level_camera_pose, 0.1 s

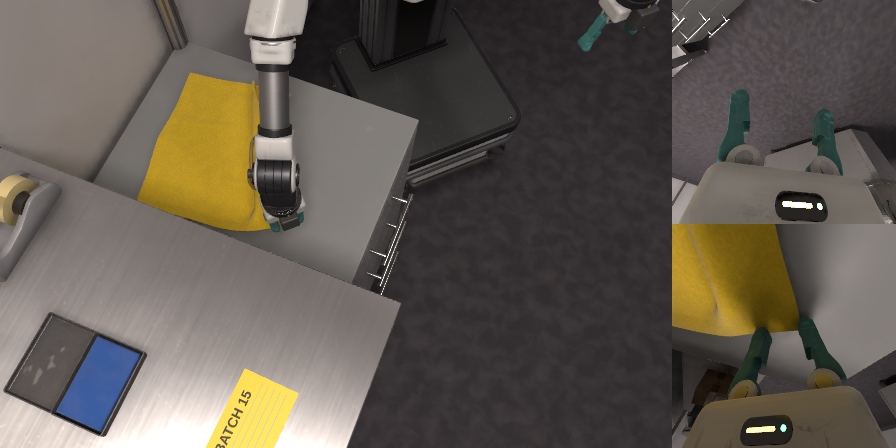R -103 1075 444, 0 100 1, 93 -1 37, 30. L 435 821 665, 0 100 0, 92 0 39, 72. Camera 1207, -1 93 38, 100 1 0
R474769361500600501593499537030 L609705416500600500592500539072

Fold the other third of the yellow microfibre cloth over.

R474771361500600500593500537030
